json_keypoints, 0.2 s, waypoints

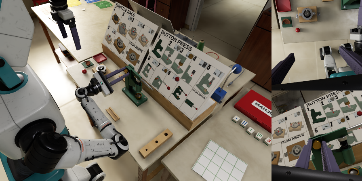R 533 -3 192, 100 -7 1, -6 -86 -50, 26. L 379 225 343, 0 0 -100, 0 -100 0, 128. Base. Camera 107 -556 833, 44 49 -75, 74 -67 0
{"right": {"points": [413.6, 6.4, 190.9, 534.6, 17.1, 203.9, 532.0, -22.3, 181.0]}, "left": {"points": [378.6, 224.8, 463.3, 378.8, 150.8, 343.3, 378.6, 298.8, 343.2]}, "base": [0.0, 0.0, 0.000]}

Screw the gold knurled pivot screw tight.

{"right": {"points": [413.7, 5.9, 190.7, 534.5, 14.3, 202.3, 532.2, -20.2, 182.2]}, "left": {"points": [378.6, 225.0, 463.2, 378.7, 151.0, 343.3, 378.5, 299.0, 343.2]}, "base": [0.1, 0.0, 0.000]}
